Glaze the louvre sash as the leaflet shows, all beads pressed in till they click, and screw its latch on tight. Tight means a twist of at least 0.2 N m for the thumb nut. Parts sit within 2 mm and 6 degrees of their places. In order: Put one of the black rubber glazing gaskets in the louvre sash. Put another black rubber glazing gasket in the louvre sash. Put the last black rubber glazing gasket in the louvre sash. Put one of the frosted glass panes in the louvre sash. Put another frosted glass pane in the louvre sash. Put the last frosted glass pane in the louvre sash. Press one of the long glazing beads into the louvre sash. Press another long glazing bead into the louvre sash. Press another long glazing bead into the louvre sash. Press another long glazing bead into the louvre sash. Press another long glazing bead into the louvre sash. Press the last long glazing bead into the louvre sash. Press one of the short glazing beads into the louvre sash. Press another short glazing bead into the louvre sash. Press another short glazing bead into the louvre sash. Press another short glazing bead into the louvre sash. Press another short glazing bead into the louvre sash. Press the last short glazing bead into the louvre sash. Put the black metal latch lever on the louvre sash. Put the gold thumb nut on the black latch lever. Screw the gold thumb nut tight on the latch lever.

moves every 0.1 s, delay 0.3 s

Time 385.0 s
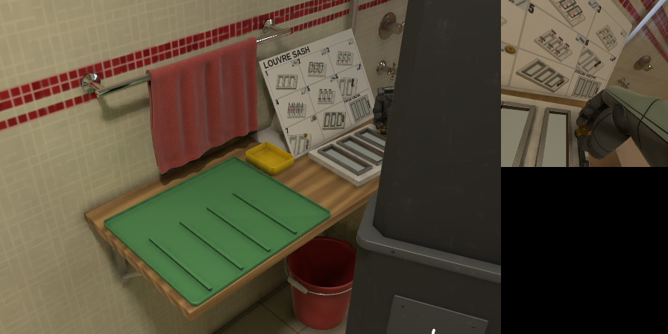C534 R604701605499600500486500599015t513538647i532570649m507573649r486552568e600657492

Rt499500500i500499500m500499500
R501498501t500499500i500501500m500501500
R501496500500499500500
R501496500500487500500t501500500i499501500m500501500
R500498500500474500500t501500500m500501500
R501499499500469500500t501496500i500504500m500505500r500500501
R500500499500467500500t503495501i499507500m501505500r500498505
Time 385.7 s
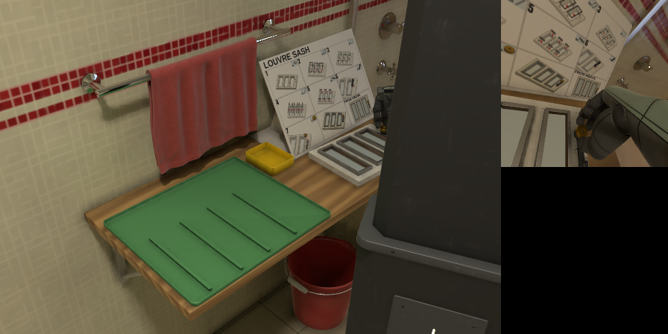C534 R604701605500600500486500599019t512536648i533573650m507574650r486552568e600657492

R500499500500466501500t504497501i499508499m501504500r501497508
R500499500500467501500t504499501i499504500m501502500r501497508
R500499500499468501500t503500500i499501500r500499506
R500500500499474500500t502500500
R500502500500486500500i500499500r500500502
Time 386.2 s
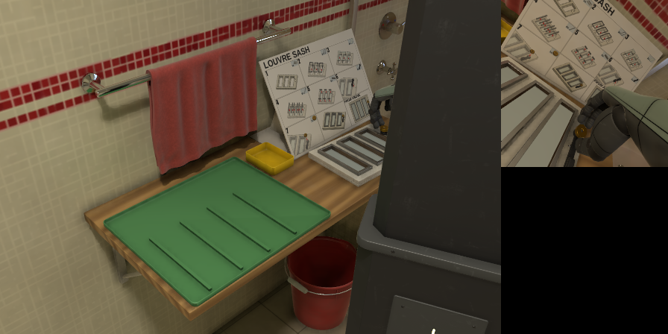C534 R604700605500600501435500576030t516531648i531580650m507580650r486550573e607649501

R500504499
Rr500500501
hold
R500501500
hold
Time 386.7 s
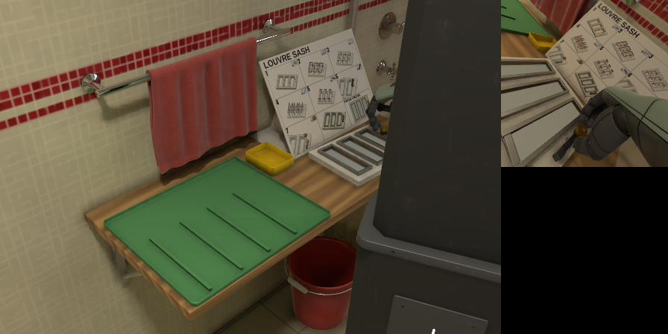C534 R604701605500600500412500547030t519531649i531581650m508580650r487548579e612638512

Rt501503500i500498500m500498500
Rt501505500i500496500m500495500
hold
Rt500504500i500495500m500495500
Rt500499500i500495500m500495500
Ri500495500m501500500
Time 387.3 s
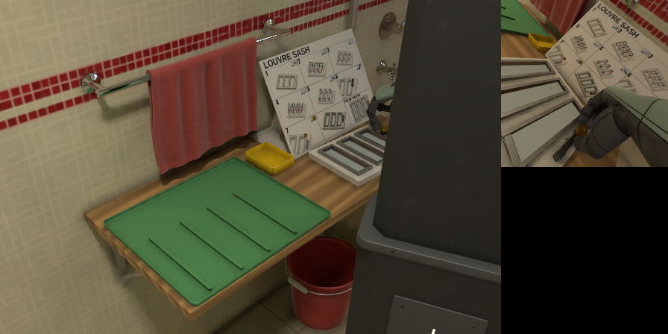C534 R604701605500600500412500548025t520535649i531580650m508577650r486548580e612638512

Ri500494500m500501500
Ri499494500
R501502499500502500500i499493500
R501502499500508500500t500503499i499496498m500498499
R501502500500514500500t501516496i498491496m500492497r500500498
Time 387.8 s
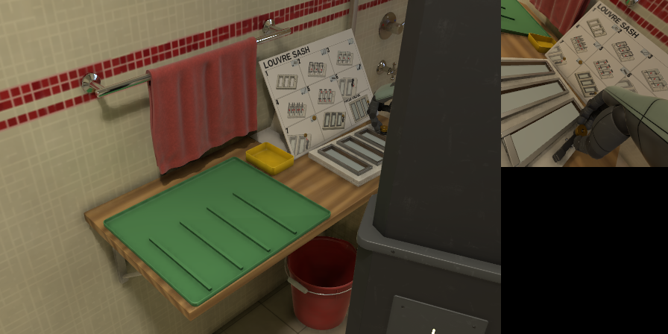C534 R604701605500600500412500548022t519534649i531574651m508576650r486548580e612638512

R501502500500516500500t503527491i497485494m499487494r500500496
R501501500500516499500t504532488i497483493m499485493
R501501501500517499500i497483494r500500496
R501501501500514500500t507530489r500500497
R501501501500508500500m500484493r500500497
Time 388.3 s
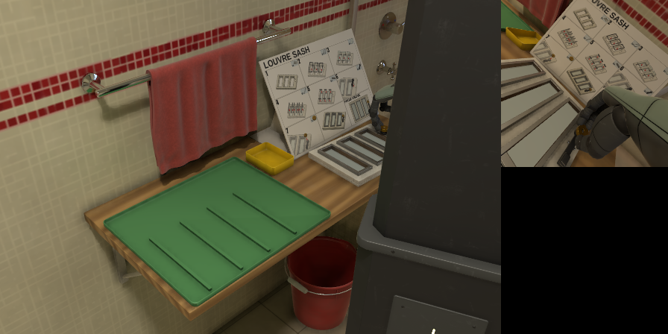C534 R604701605499600500423499564017t517537648i531571650m508574649r486549577e610644507

Ri497485494r500501497
hold
Rt509531489r500501497
R501501501500502500500
R501501501500507500500m498484493r500501497
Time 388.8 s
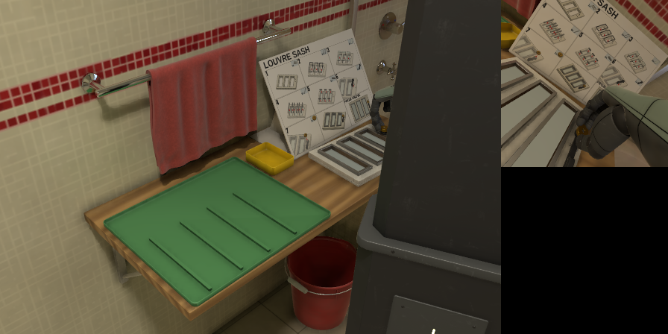C534 R604701605499600500435500576016t516537648i532570650m509575650r486549572e608649502

R501501501500511499500
R501501501500513499500
R502501501501514500500
R502501502501514500500
R502500502500512500500
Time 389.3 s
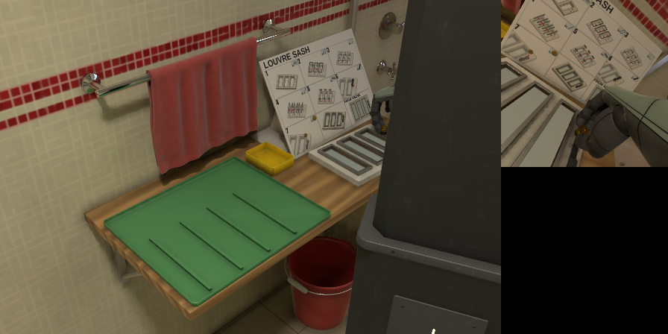C534 R604701604500600500444500583015t518538648i532569649m507574650r486551568e606651500

Rt511530488i496487495m500483492r500501500
hold
hold
R503500502500508499500
R503500502500514499500
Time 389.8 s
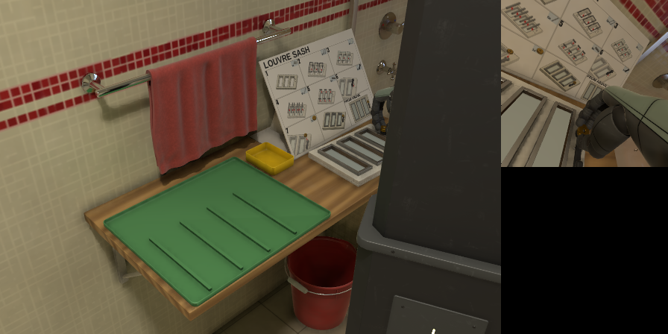C534 R604701604499600500459500591015t516538648i532568649m508575650r486551567e604654496

R503500502500516499500t513530489m499482492
R503500502501516500500
R503500502501516500500
R502500501500515499500t515531488m498481491
R503500501500510499500t507530488
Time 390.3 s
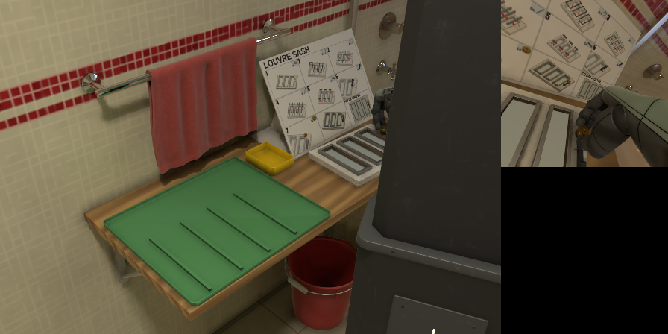C534 R604701605500600500475500597016t515538648i532569650m509576650r486552568e602656493

hold
hold
Rt506523492i498492497m498485494
R504499501t502508498i499497499m499495498
R504497501t500499500i500501500m501500500
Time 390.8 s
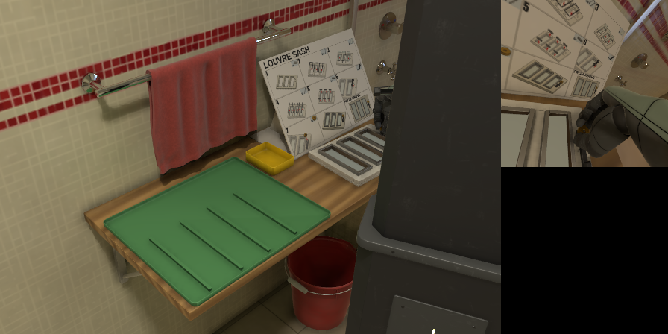C534 R603701605499600501491499600015t521538648i531568649m509576650r486552568e599658491

R505494500m501500500
R504491500m500501500
R503487500t500500499i499499499
R501480500t500497500i499500499m500503500
R499475499499499500500t499494500i500509500m500506499r500499503
R501470492499497500500i500510501m499505500r500499506
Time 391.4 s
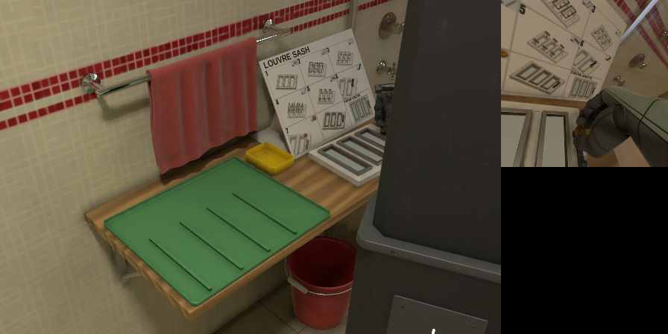C534 R605699605500600501492499600019t521536648i532571650m509577650r486552568e600658491

R505467482500495500500i500508501m499502500r500499506
R507469472500492500500m499499500r500499506
R507473466499490500500t499500501r500499505
R506478466499491500500r500498505
R505480470499492500500r500499503
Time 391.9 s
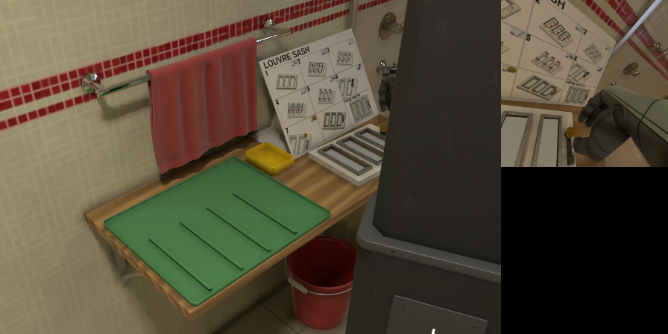C534 R606683599500600501486499599032t520531648i531580650m508583650r486550574e601657491

R504483475499493501500
R505486481499494501500
R503491486498496500500
R502495491498498500500
R501498495499499500500
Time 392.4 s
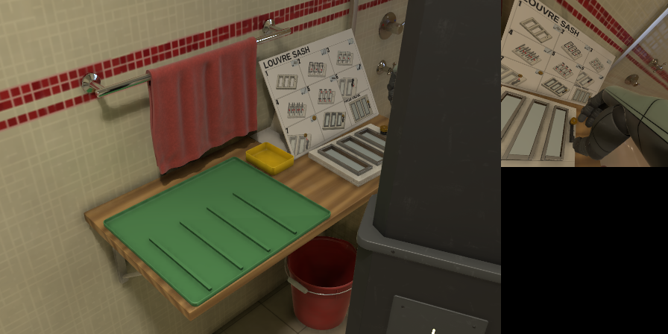C534 R609672583500600502472498596032t520531649i531581650m508582650r486548579e604661485

hold
hold
hold
hold
hold
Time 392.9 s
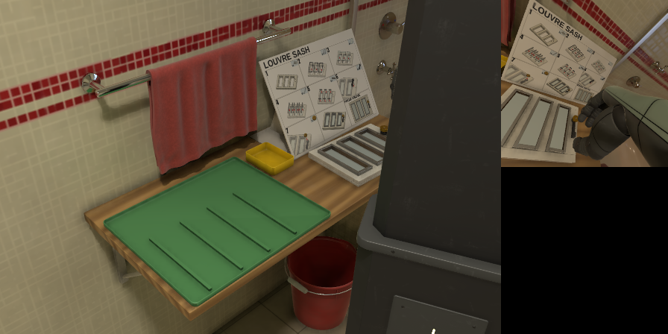C534 R609670580500600500469500595032t520531649i531581650m508582650r486548580e605661484

hold
hold
hold
hold
hold
